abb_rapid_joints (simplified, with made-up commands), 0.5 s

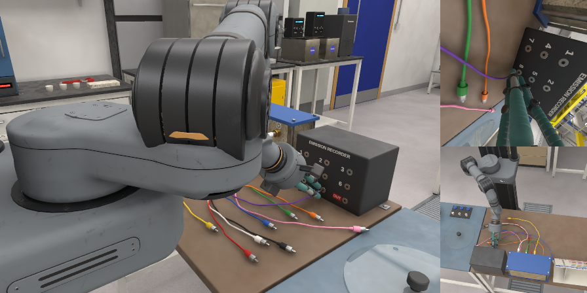R joints 56 -99 73 99 -144 51 8, 636 108 42, 77 -1 -64, 33 86 38, 16. Torso joints 926. Base. Camera -1 -369 473, 53 76 -37, 82 -57 0
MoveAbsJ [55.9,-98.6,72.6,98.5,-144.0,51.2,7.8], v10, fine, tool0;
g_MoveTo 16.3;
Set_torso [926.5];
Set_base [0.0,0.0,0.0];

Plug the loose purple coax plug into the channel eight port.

MoveAbsJ [54.1,-94.8,73.0,95.6,-143.4,48.3,6.4], v40, fine, tool0;
g_MoveTo 0.3;
Set_base [0.0,-0.1,0.0];
